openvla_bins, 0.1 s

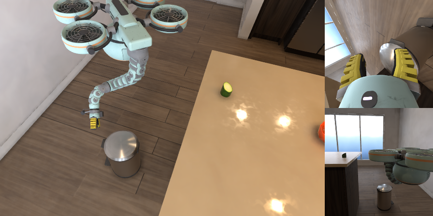R -456 132 1369, 5 100 5, -3 -5 100, 60. Camera 1677, 4 -61 -79

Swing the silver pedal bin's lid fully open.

128 133 134 128 128 128 173
